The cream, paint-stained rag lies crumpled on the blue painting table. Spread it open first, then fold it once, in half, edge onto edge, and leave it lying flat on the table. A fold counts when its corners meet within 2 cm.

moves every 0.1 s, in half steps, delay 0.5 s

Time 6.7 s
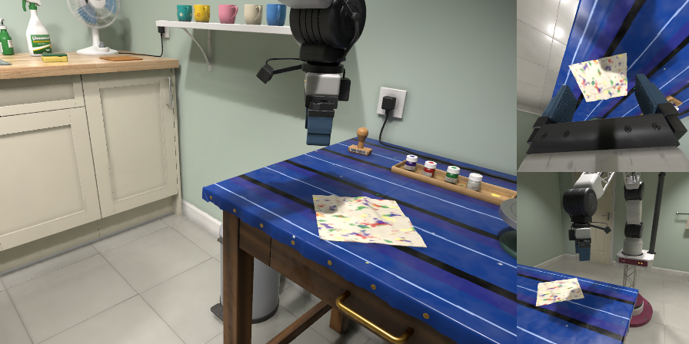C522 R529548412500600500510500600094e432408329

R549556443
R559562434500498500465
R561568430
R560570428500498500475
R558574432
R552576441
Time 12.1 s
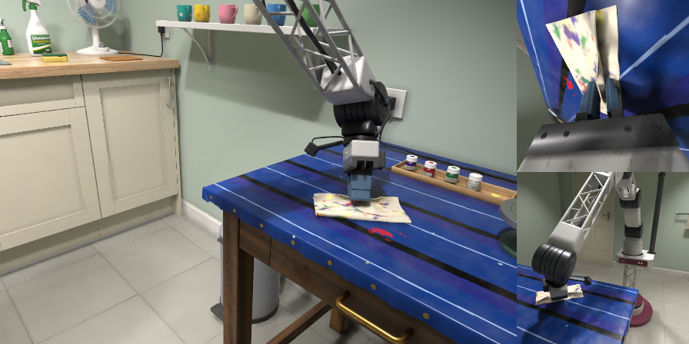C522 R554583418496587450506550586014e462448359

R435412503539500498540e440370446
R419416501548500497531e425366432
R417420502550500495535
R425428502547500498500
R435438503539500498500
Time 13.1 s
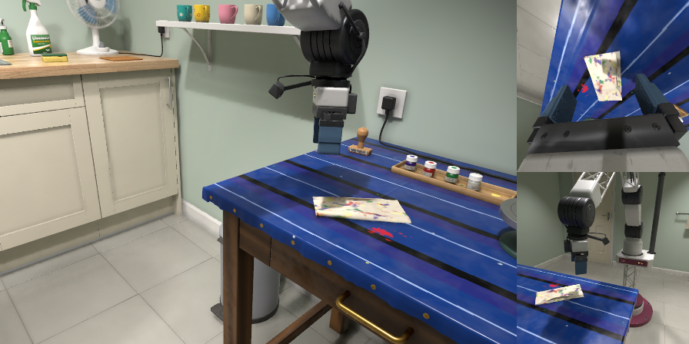C522 R531553419500600495507505600094e438410337

hold
hold
hold
hold
hold
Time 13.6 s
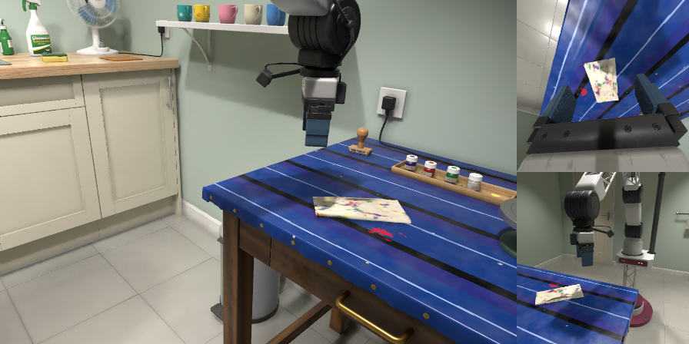C522 R529551419500600500507500600094e435408335

hold
hold
hold
hold
hold
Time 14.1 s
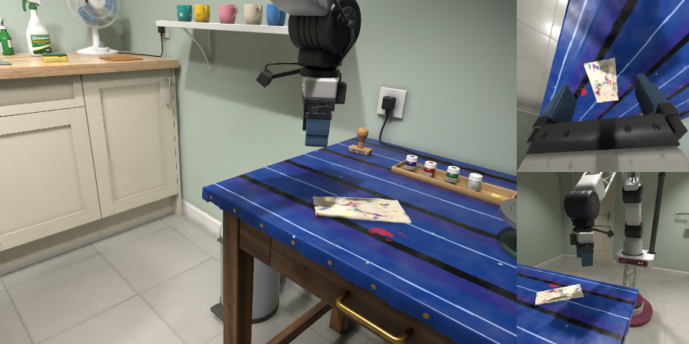C522 R529551419500600500507500600094e435408335

done
